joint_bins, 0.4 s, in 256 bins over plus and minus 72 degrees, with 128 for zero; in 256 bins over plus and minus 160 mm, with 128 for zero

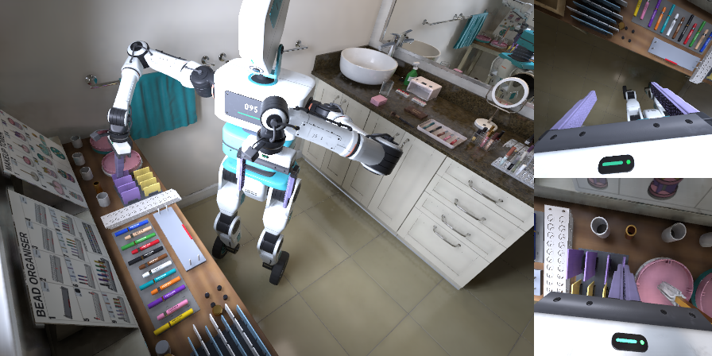R joints 60 99 -85 121 -110 60 58, 332 -485 68, 18 -10 -98, -49 -87 0, 2. L joints 109 40 -80 103 111 -108 68, 407 168 353, 0 0 -100, 0 -100 0, 128. Torso joints 402. Base. Camera 965 352 961, -70 -22 -68, -40 91 10

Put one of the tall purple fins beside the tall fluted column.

137 143 130 137 138 135 119 0 128 128 128 128 128 128 128 255 127 128 128 128
